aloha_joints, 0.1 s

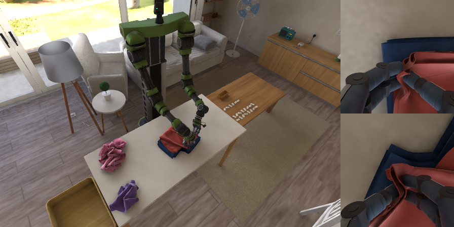R joints -8 32 58 33 -64 127, 693 -94 846, -1 5 -100, -59 -81 -4, 0, tips 0 -1 144, 12 14 145, -12 13 146. L joints -10 14 82 43 -65 103, 623 33 841, 27 -8 -96, 25 -96 15, 0, tips 0 16 143, 12 0 145, -12 1 146. Torso joints 656. Base. Camera 1282 -689 2140, -56 36 -75, 50 87 5
[-0.173, 0.236, 1.438, 0.745, -1.143, 1.798, 0.00, 0.000, 0.016, 0.143, 0.012, 0.000, 0.145, -0.012, 0.001, 0.146, -0.138, 0.564, 1.020, 0.573, -1.119, 2.218, 0.00, 0.000, -0.001, 0.144, 0.012, 0.014, 0.145, -0.012, 0.013, 0.146, 0.656, 0.000, 0.000, 0.000]

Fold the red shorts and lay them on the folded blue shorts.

[-0.170, 0.236, 1.433, 0.744, -1.142, 1.794, 0.00, 0.000, -0.012, 0.128, 0.012, 0.021, 0.132, -0.012, 0.025, 0.130, -0.135, 0.571, 1.004, 0.576, -1.110, 2.207, 0.00, 0.000, 0.025, 0.124, 0.012, -0.009, 0.134, -0.012, -0.010, 0.134, 0.656, 0.000, 0.000, 0.000]
